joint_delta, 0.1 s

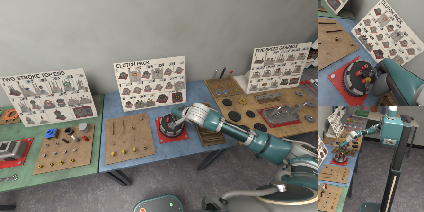R joints 19 55 -44 117 30 -58 36, 467 -177 905, 0 -2 -100, 96 29 -1, 10, tips 15 29 124, 15 64 125, 7 44 67, -10 41 60, -22 40 54. Torso joints 815. Base. Head -11 53. Camera 125 -19 1528, 59 -11 -80, -19 -98 0

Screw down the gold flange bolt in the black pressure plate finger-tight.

R580555422451715628228501t499500500i500500500m500500503r500501503l500500503 B500500500
